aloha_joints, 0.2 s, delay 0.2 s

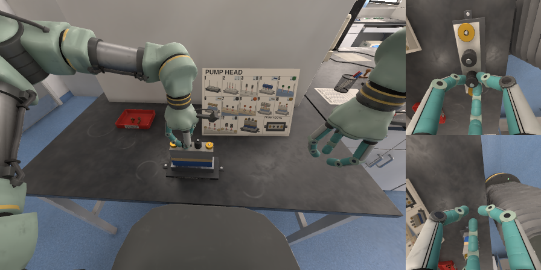R joints 111 62 -82 127 -114 133 60, 345 -290 1039, 0 0 -100, -77 64 0, 21, tips 0 -18 147, 16 10 146, -16 9 147. L joints 116 25 -106 112 -98 93 -102, 424 80 973, 0 1 -100, -91 -41 0, 17, tips 0 15 146, 10 -17 146, -16 0 144. Torso joints 295. Base. Head 3 45. Camera 105 2 1332, 70 4 -71, 5 -100 0
[2.020, 0.440, -1.854, 1.957, -1.706, 1.625, -1.780, 0.12, 0.000, 0.015, 0.146, 0.010, -0.017, 0.146, -0.016, 0.000, 0.144, 1.937, 1.087, -1.423, 2.225, -1.994, 2.317, 1.054, 0.15, 0.000, -0.018, 0.147, 0.016, 0.010, 0.146, -0.016, 0.009, 0.147, 0.295, 0.000, 0.000, 0.000, 0.053, 0.785]

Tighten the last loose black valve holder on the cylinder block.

[2.035, 0.437, -1.871, 1.954, -1.695, 1.603, -2.275, 0.01, 0.000, 0.004, 0.140, 0.003, 0.008, 0.137, 0.001, -0.010, 0.139, 1.937, 1.089, -1.423, 2.224, -1.994, 2.316, 1.052, 0.15, 0.000, -0.018, 0.147, 0.016, 0.010, 0.146, -0.016, 0.008, 0.146, 0.295, 0.000, 0.000, 0.000, 0.053, 0.786]
